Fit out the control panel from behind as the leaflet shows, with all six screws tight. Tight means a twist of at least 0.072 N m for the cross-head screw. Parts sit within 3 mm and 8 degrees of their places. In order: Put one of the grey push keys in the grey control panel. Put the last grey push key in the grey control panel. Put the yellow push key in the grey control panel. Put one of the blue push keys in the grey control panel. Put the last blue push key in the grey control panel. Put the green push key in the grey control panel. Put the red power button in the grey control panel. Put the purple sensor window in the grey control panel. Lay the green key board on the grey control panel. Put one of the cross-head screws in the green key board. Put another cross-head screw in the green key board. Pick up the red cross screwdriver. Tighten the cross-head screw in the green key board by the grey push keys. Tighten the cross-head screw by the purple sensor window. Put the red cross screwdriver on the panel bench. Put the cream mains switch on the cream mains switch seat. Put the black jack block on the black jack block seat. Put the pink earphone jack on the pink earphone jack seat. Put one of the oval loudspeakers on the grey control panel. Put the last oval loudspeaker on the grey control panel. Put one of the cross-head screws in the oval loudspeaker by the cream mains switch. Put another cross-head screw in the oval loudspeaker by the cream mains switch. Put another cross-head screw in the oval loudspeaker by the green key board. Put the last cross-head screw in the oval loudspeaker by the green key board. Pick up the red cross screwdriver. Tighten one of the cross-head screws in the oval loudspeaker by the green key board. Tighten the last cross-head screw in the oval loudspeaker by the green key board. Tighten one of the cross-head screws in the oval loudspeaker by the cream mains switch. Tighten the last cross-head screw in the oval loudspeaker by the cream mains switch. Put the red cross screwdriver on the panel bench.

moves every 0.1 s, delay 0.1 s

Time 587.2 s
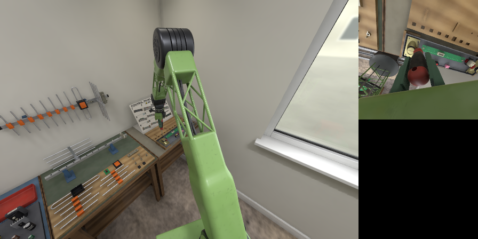C534 R459654445500600500515500599032e490509370

R500503500500512500500
R500503500500522500500
R500503500500525500500
R500503500500526500500
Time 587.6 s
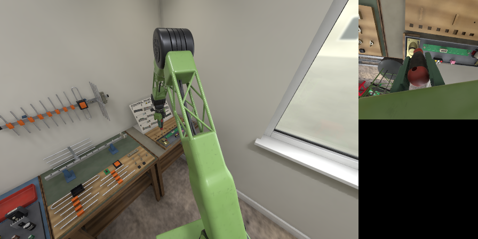C534 R459654445500600500541500591032e490509370

R500504500500527500500
R500504500500526500500
R500504500500526500500
R500503500500526500500
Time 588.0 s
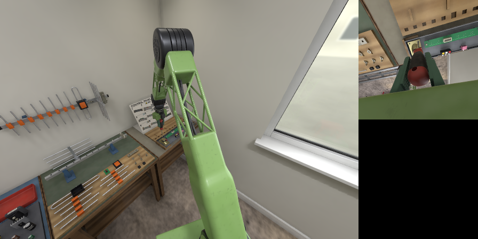C534 R459654445500600500573500568032e490509370

R500504500500526500500
R500504500500527500500
R500503500500527500500
R500504500500526500500
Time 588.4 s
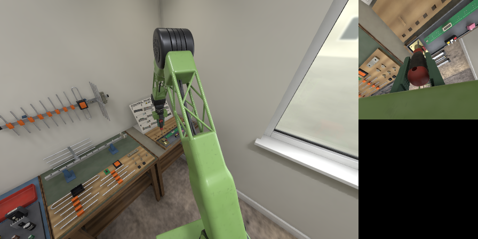C534 R459654445500600500592500538032e490509370

R500504500500526500500
R500504500500526500500
R500503500500526500500
R500504500500527500500
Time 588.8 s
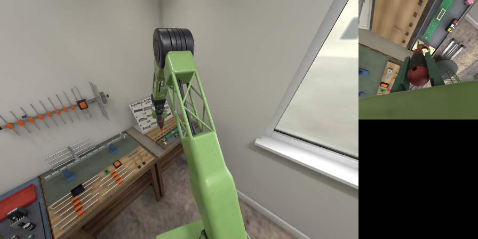C534 R459654445500600500600500495032e490509370

R500504500500527500500
R500504500500526500500
R500503500500526500500
R500504500500526500500
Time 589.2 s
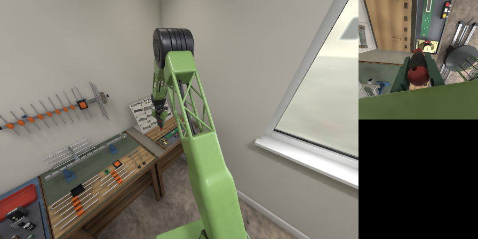C534 R459654445500600500590500456032e490509370

R500504500500526500500
R500504500500527500500
R500504500500527500500
R500503500500526500500
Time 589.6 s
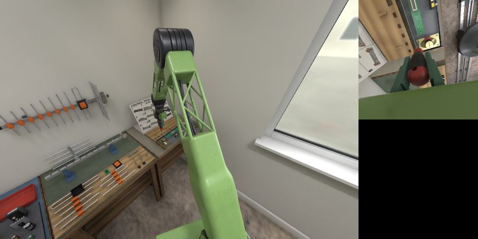C534 R459654445500600500565500424032e490509370

R500504500500526500500
R500504500500526500500
R500504500500526500500
R500504500500527500500
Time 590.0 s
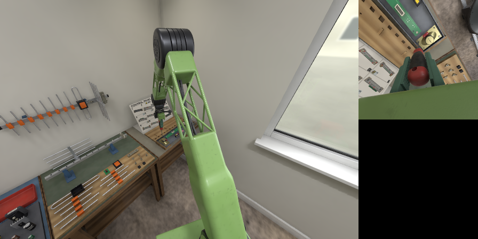C534 R459654445500600500531500405032e490509370

R500504500500527500500
R500504500500526500500
R500504500500526500500
R500502500500523500500
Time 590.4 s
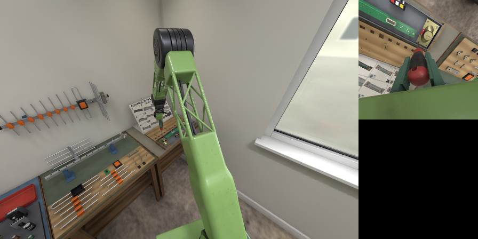C534 R459654445500600500496500400032e490509370

R500500500500512500500
R500499500500501500500
R500499500500497500500
R500499500500496500500
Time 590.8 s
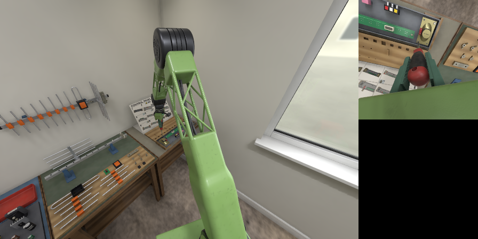C534 R459654445500600500483500401032e490509370

R500498500
R500497500
R500497500
R500498500
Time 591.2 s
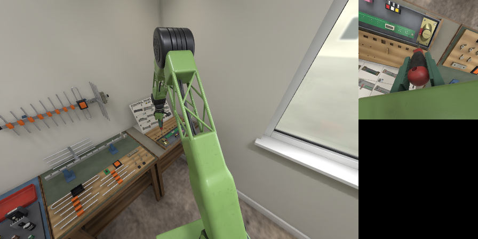C534 R459653445500600500485500401032e490508369

hold
hold
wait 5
R500500500500489500500
R500500500500473500500
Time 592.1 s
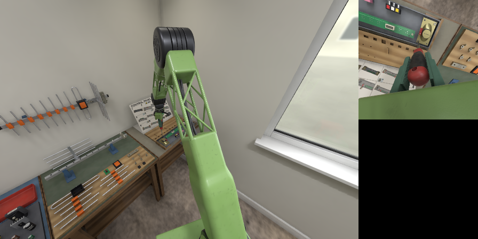C534 R459653445500600500488500401032e490508369

R500500500500464500500
R500499500500461500500
R500499499500461500500
R500500499500461500500
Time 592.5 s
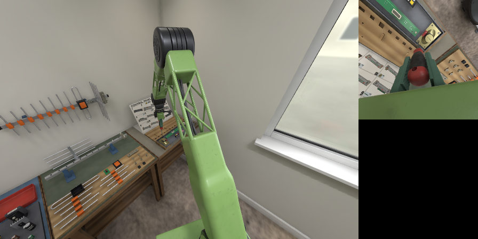C534 R459653445500600500535500406032e490508369

R500500500500461500500
R500500500500460500500
R500500499500460500500
R500500499500461500500
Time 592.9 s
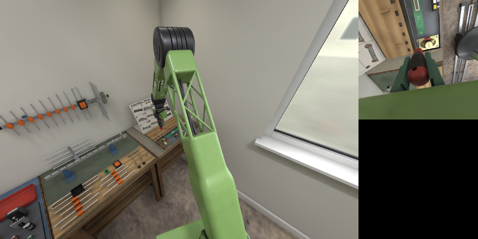C534 R459653445500600500586500450032e490508369

R500500501499461500500
R500499501499461500500
R500500500500461500500
R500499500500461500500
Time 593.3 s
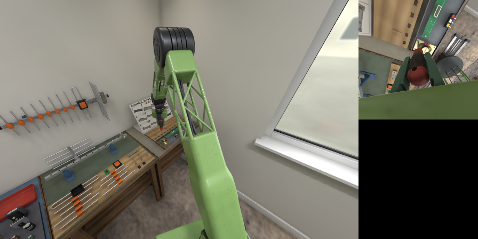C534 R459653445500600499600500508032e490508369

R500500500500460500500
R500500500500460500500
R500500500500461500500
R500500500500461500500
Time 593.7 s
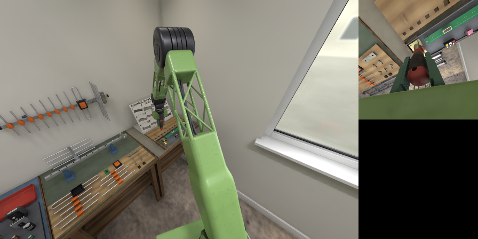C534 R459653445500600500577500564032e490508369

R500500500500461500500
R500499500500461500500
R500500500500461500500
R500500500500471500500
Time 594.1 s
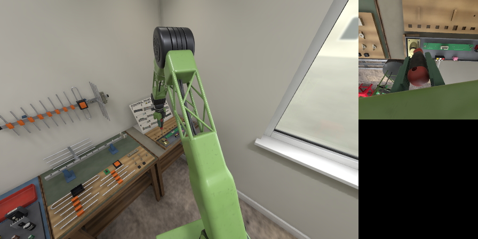C534 R459653445500600500527500596032e490508369

R500500500500487500500
hold
hold
hold
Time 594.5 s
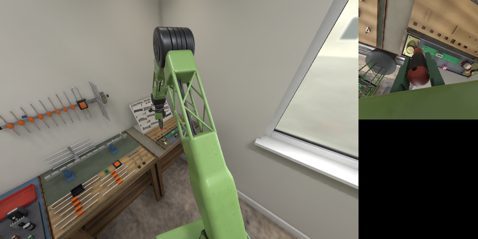C534 R459653445500600500508500600032e490508369

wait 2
R500501500
R500502500
R500503500
R500502499
R500502499
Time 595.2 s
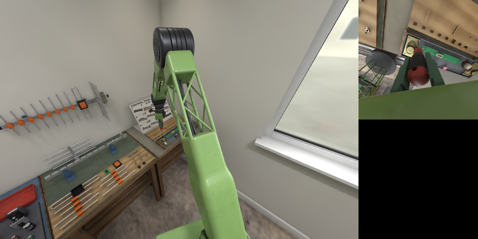C534 R459654445500600500508500600032e490508369

R501502500
hold
R500502500
hold
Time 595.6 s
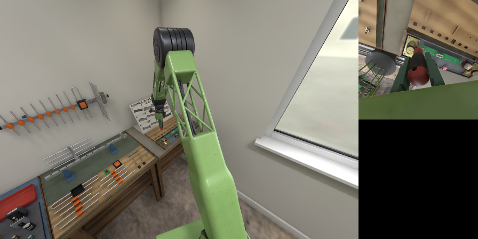C534 R459654445500600500508500600032e490508370

hold
hold
R500503500
R500504500
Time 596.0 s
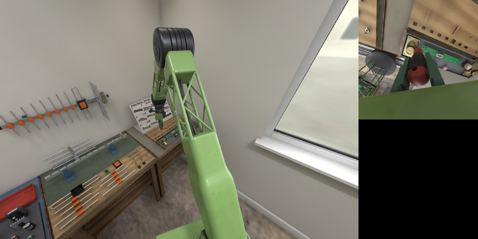C534 R459654445500600500508500600032e490508370

hold
R501503499500502500500
R501503499500512500500
R501504500499522500500
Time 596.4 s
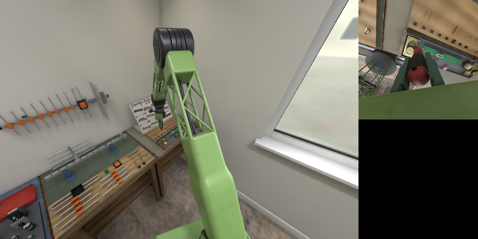C534 R459654445500600500512500599032e490508369

R499504500499526499500
R499504499500526499500
R500504499500526500500
R501503501499526501500
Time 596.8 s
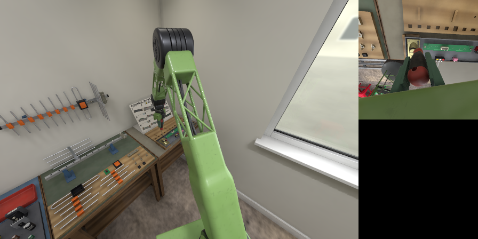C534 R459654445501600501548499588032e490508370

R500504500499526500500
R499504499500527499500
R501504499500527500500
R501504501499526501500
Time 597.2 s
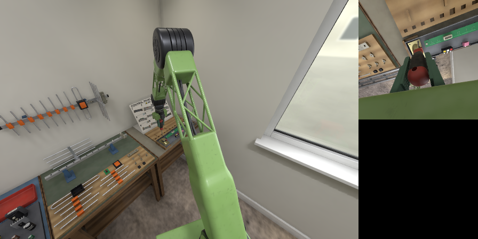C534 R459654445501600501579499561032e490508370

R500504501499526500500
R499504499500526499500
R501504500500526500500
R500503499500527500500
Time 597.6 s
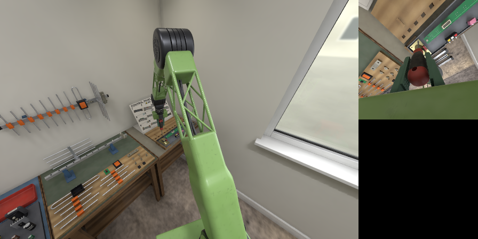C534 R459654445500600500595499531032e490509370

R500504499500527500500
R500504500500526500500
R500504501499526500500
R500504501499526500500
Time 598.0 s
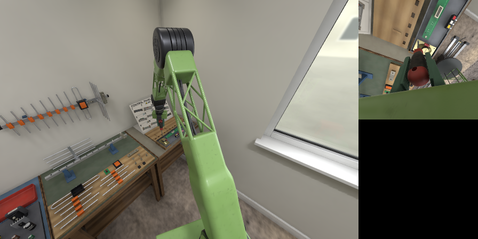C534 R459654445500600500599500486032e490509370

R501504500500526500500
R500504500500527500500
R501504500500527500500
R501503500500526500500
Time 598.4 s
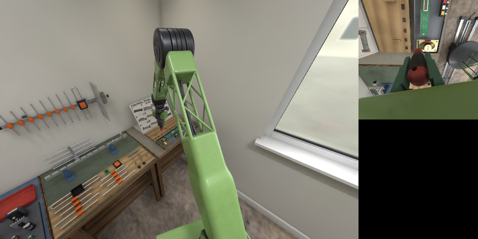C534 R459654445500600500588500453032e490509370

R500504500500526500500
R499504500500526499500
R499504500500527499500
R500504500500527500500
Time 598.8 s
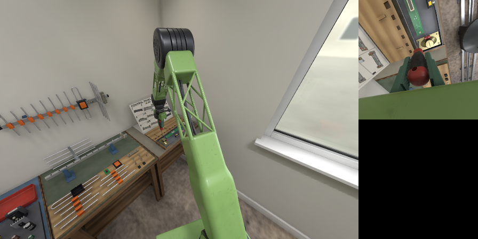C534 R459654445500600500563500422032e490509370

R500504500500526500500
R500504500500526500500
R501504500500526500500
R500503500500526500500
